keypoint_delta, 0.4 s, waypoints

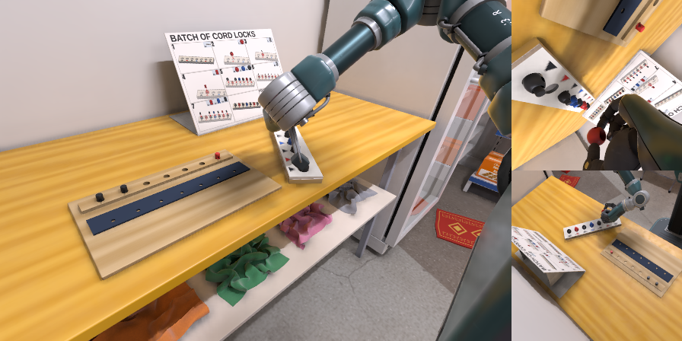R 114 240 623, 65 17 74, -70 50 51, 11, tips 17 28 106, 18 64 108, 6 44 68, -10 42 59, -22 40 54. Base. Camera 367, 2 53 84, 100 -4 0

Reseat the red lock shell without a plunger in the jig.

R494505505515501482522479488t499501500i501496498m500500500r499500499l500500500 B500500500
